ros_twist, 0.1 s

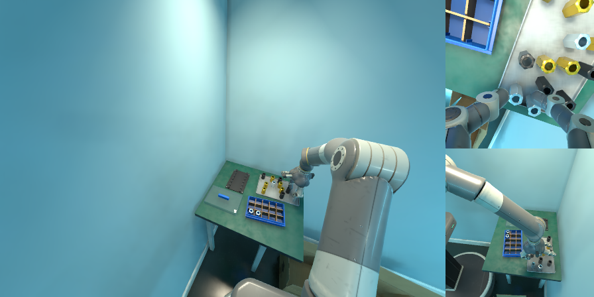R 670 -38 899, 5 2 -100, 96 29 5, 29, tips 0 -27 176, 30 125 157, 0 25 178, -30 124 157. Base. Camera 22 184 1637, 75 25 -62, 32 -95 0

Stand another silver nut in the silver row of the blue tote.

twist: {linear: {x: 0.107, y: -0.099, z: -0.033}, angular: {x: -0.02, y: -0.02, z: 0.24}}
gripper: {position: 0.030}
thumb: {thumb_x: 0.000, thumb_y: 0.000, thumb_z: 0.000}
index: {index_x: 0.000, index_y: 0.000, index_z: 0.000}
middle: {middle_x: 0.000, middle_y: 0.000, middle_z: 0.000}
ring: {ring_x: 0.000, ring_y: 0.000, ring_z: 0.000}
cmd_vel: {linear: {x: 0.000, y: 0.000}, angular: {z: 0.00}}
